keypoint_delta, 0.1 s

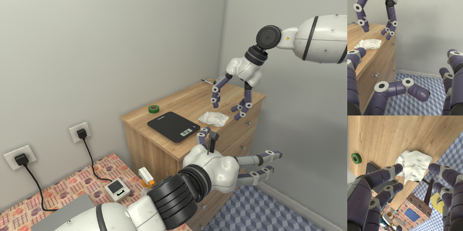R 220 433 808, -42 90 13, 86 44 -27, 67, tips 30 -18 234, 29 75 234, -29 96 235, -29 -18 234. L 202 445 495, 63 24 74, 77 -7 -64, 202, tips 29 125 233, 29 -117 234, -29 35 156, -29 117 235. Camera 1485, -1 52 85, 100 2 0

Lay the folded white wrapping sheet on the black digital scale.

R501501500497497501504501498t500499501i500500500m500500500r500500500 L500500500i500500500m500500501r500500500
